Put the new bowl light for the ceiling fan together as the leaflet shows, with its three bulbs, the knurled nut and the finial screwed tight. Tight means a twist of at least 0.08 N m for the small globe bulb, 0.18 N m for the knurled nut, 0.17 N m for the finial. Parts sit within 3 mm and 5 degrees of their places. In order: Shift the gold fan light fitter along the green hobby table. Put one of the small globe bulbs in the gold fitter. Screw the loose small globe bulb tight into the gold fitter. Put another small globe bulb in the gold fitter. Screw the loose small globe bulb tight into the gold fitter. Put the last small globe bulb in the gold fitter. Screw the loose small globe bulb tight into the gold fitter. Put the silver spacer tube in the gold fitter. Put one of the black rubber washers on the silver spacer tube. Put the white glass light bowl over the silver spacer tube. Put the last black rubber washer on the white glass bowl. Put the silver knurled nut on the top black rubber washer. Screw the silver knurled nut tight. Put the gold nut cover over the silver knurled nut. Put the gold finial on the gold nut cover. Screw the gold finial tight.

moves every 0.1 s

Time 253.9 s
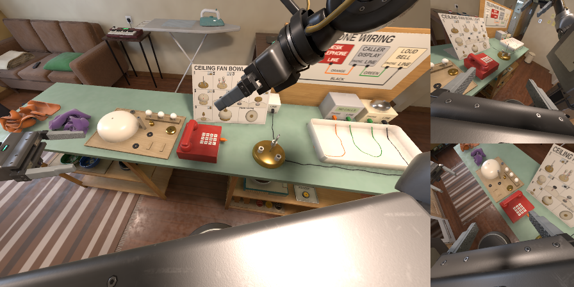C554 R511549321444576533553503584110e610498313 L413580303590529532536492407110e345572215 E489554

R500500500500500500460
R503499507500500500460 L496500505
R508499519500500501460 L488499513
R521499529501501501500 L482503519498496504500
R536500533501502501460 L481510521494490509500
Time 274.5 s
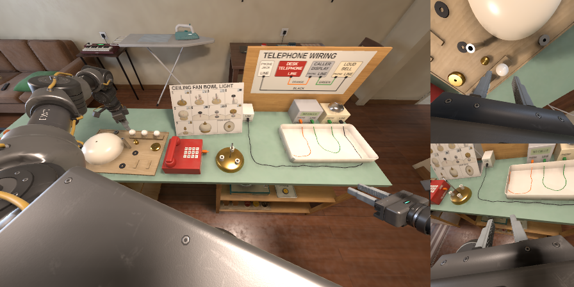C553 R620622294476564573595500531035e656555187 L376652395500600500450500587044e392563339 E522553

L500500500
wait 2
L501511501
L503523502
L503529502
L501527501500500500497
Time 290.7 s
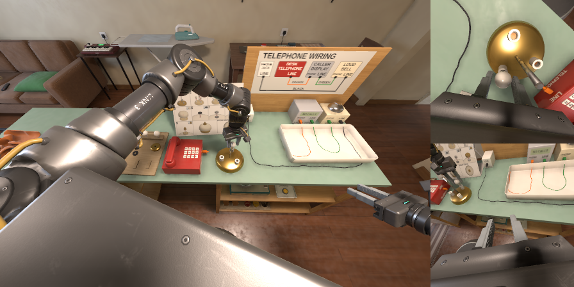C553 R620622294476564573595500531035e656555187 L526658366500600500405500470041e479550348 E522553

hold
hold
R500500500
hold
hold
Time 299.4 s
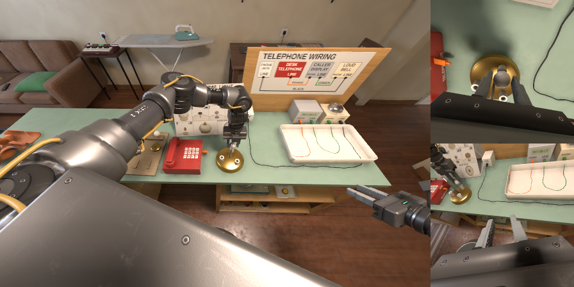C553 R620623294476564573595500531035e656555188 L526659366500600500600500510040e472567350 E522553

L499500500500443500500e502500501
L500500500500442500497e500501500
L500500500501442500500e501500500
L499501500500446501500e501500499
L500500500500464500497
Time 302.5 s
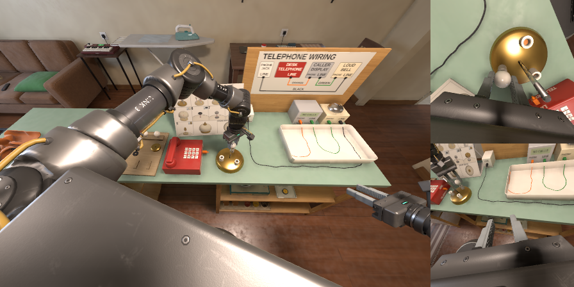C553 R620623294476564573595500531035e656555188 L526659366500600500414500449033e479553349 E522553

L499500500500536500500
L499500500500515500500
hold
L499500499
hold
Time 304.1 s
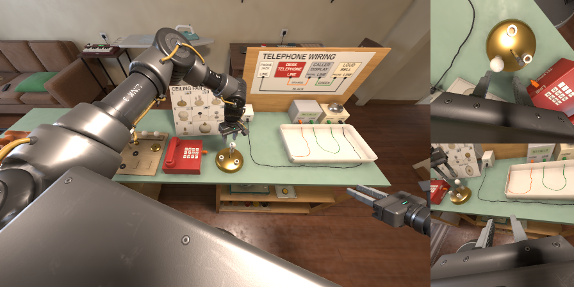C553 R620623294476564573595500531035e655555188 L518647368500600501412500453045e470541351 E522553

L442486513500457500500
L439492514500452500500
L442494513500450500500
L444496511500448500500
L448497511500449500500
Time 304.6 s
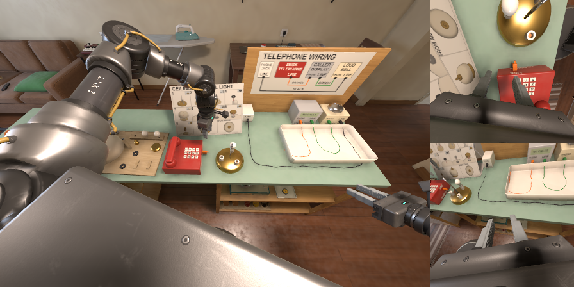C553 R620623294476564573595500531035e656555188 L490642374500600501475501403045e441540355 E522553

L449499511499448500500
L450500511500448500500
L451501510500448500500
L452501510500449500500
L454501510500450500500
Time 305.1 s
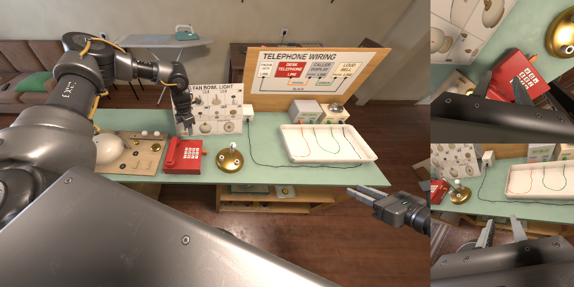C553 R620623294476564573595500531035e656555188 L465642379500600500561500421045e418544352 E522553

L454501510500449501500
L453502510500449501500e469505489
L452503511500449500500e471505488
L451503511500449500500e470507487
L449504511500448500500e473507487
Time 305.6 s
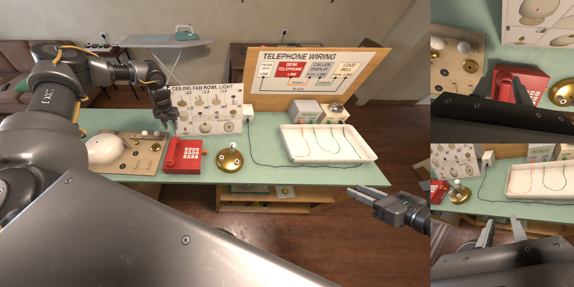C553 R620623294476564573595500531035e656555188 L440643385500600500600500498045e402548346 E522553

L448504511501449500500
L446505512501449501500
L443508512500450501500
L441509513500452500500
L442511512500457500500
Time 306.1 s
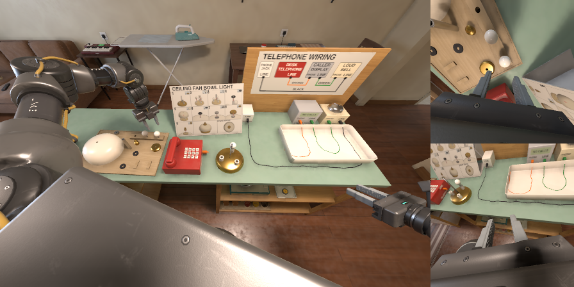C553 R620623294476564573595500531035e656555188 L413647391500600500565500576045e391553340 E522553

L447512512501463500500
L461513509501475501500
L475513506500485501500
L489508503500493500500
L497503501
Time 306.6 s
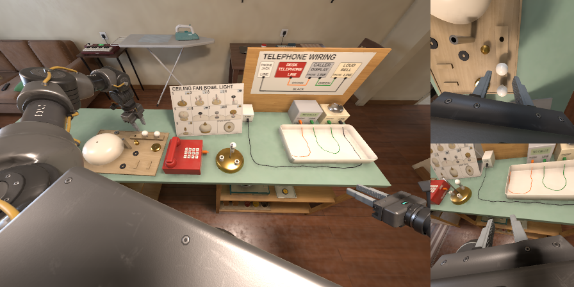C553 R620623294476564573595500531035e656555188 L395653395500600500528500596045e391558339 E522553

hold
hold
hold
hold
L502511500
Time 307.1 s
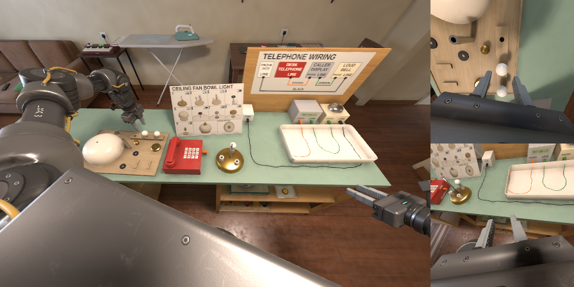C553 R620623294476564573595500531035e656555188 L395653395500600500528500596045e391558339 E522553

L503522499
L503529498
L502527499500500500497
L500522500
L500515500
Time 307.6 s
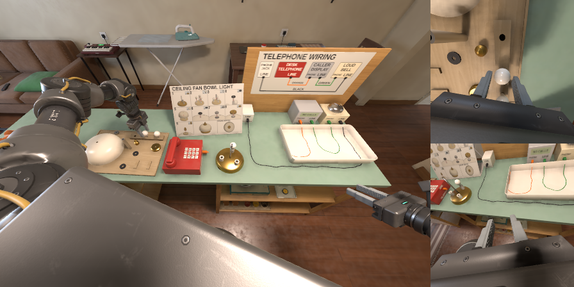C553 R620623294476564573595500531035e656555188 L396666394500600500528500596042e394565340 E522553

L500508500501500501497
hold
L499500499500500500497
L499500499
L499500500500500500497
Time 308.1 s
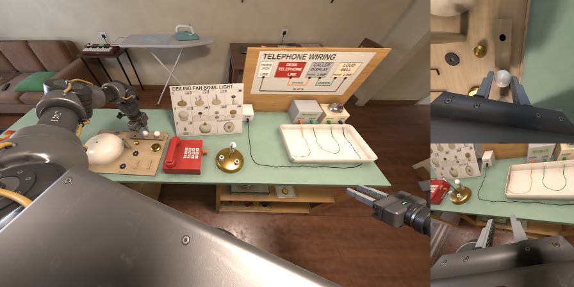C553 R620623294476564573595500531035e656555188 L396667394500600500528500596034e395567341 E522553

L500500500
L500500500500500500497
hold
hold
L500485500
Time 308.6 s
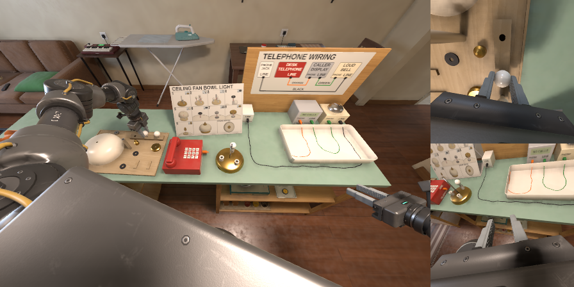C553 R620623294476564573595500531035e656555188 L396667394500600500528500596033e395567341 E522553

L502470499500498500500
L508454497500494500500e485470494
L517448493500490500500
L531449489500486500500
Re500501500 L543457484500483500500e493476496
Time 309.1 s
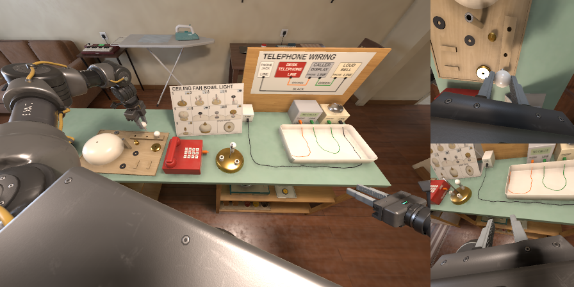C553 R620623294476564573595500531035e656555188 L405644391499600501513499599033e388554337 E522553

L552468481499481500500e501476501
L557478479499480500500e509479506
L560486478499478499500e516483510
L562491477499477499500e521488513
L563495476499476499500e525488515
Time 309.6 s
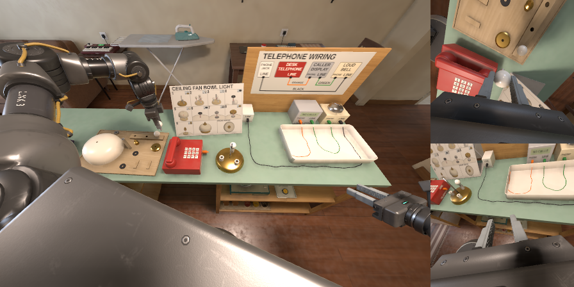C553 R620623294476564573595500531035e656555188 L430635382499600501480499598033e392545340 E522553

L563498476500476500500e530491517
L563500476500475500500e536496519
L561503477499476499500e536503518
L561504477499476499500e543501518
L560505477500477499500e549496517
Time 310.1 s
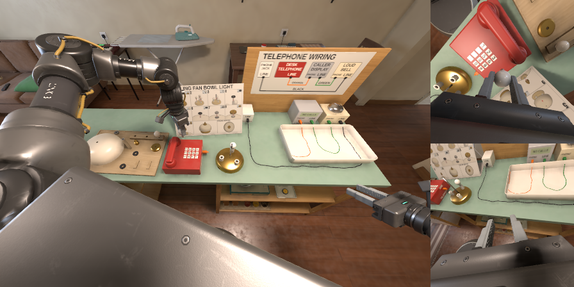C553 R620623294476564573595500531035e656555188 L464636369499600500438499579033e410543349 E522553

L562504477500477499500e551496515
L560505477500478499500
L560506477499480500500
L561504477500482500500
L558503478500484499500
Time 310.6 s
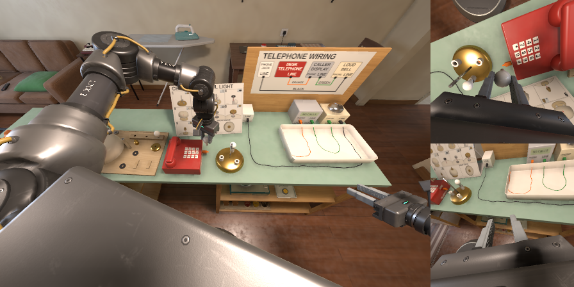C553 R620622294476564573595500531035e656555188 L492637359499600500416499555033e437544355 E522553

L554502479500486499500e552504500
L541499484500490499500
L529498488500494500500
L514498494
hold
